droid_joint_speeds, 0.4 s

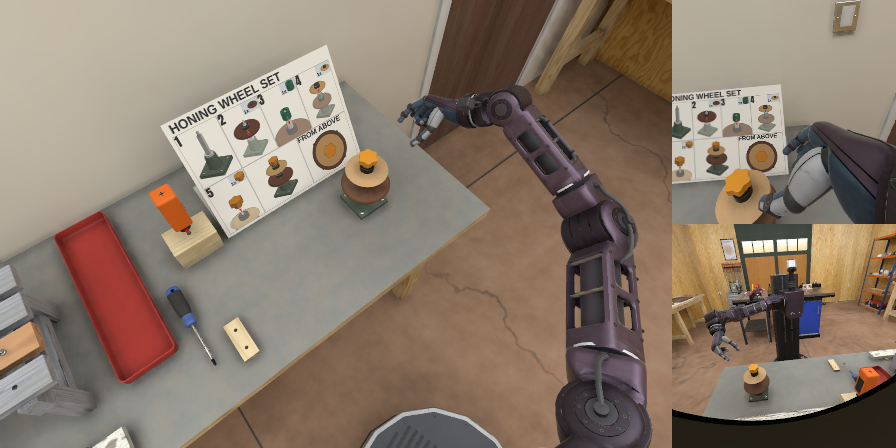R joints 61 77 -39 66 97 -57 33, 549 -505 232, 41 57 -71, 81 -59 0, 37, tips 13 5 105, 13 73 105, 5 36 62, -8 33 55, -18 33 50. Torso joints 530. Base. Camera 317 49 846, 30 -39 -87, -80 -60 -1

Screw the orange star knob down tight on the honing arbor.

done
